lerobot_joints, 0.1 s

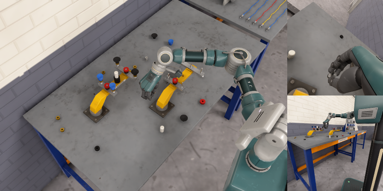R joints 89 63 -88 87 118 -67 -53, 556 -245 1004, 1 0 -100, 31 95 1, 7, tips 15 35 124, 24 56 126, 6 57 125, -10 42 56, -22 42 51. Torso joints 693. Base. Camera 204 488 2155, 27 -51 -82, -89 -45 -2
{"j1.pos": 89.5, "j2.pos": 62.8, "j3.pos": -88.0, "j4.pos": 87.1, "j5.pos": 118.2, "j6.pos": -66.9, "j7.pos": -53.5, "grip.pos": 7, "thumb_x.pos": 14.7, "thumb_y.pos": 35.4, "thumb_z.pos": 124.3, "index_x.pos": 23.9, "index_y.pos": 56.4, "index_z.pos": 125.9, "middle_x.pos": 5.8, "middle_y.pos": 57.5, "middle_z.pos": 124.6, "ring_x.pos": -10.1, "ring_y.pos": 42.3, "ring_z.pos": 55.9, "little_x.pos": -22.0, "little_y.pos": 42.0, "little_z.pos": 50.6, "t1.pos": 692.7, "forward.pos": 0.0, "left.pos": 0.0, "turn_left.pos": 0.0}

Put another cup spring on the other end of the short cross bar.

{"j1.pos": 89.6, "j2.pos": 68.1, "j3.pos": -85.3, "j4.pos": 86.5, "j5.pos": 122.0, "j6.pos": -76.2, "j7.pos": -63.4, "grip.pos": 0, "thumb_x.pos": 16.7, "thumb_y.pos": 46.3, "thumb_z.pos": 121.0, "index_x.pos": 22.3, "index_y.pos": 49.5, "index_z.pos": 123.6, "middle_x.pos": 5.5, "middle_y.pos": 53.3, "middle_z.pos": 122.6, "ring_x.pos": -10.5, "ring_y.pos": 41.8, "ring_z.pos": 56.5, "little_x.pos": -21.7, "little_y.pos": 42.0, "little_z.pos": 50.5, "t1.pos": 692.7, "forward.pos": 0.2, "left.pos": -0.2, "turn_left.pos": 0.0}
